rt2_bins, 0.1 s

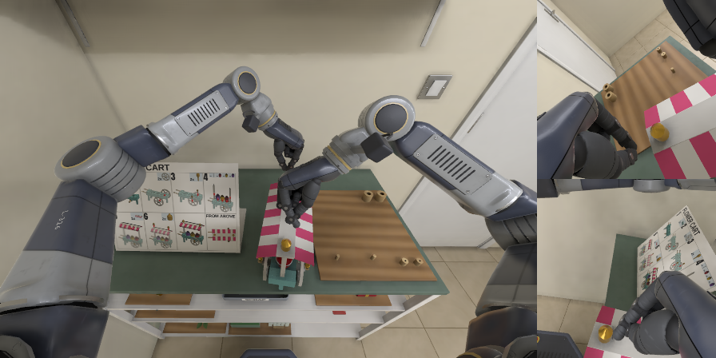R 339 -47 297, -41 12 -90, 26 96 1, 0, tips 9 54 119, 19 37 119, 6 47 66, -10 42 56, -22 42 51. L 539 -53 278, 0 0 -100, 1 100 0, 0, tips 13 -42 124, 17 -51 125, 6 -45 63, -10 -43 56, -22 -42 51. Base. Head 0 41. Camera 118 -1 605, 75 0 -66, 0 -100 0

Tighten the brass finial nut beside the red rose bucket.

0 127 128 128 125 121 140 255 128 128 128 128 128 128 128 128 128 128 128 128 128 128 128 128 128 128 128 128 128 255 128 128 128 128 128 128 128 128 128 128 128 128 128 128 128 128 128 128 128 128
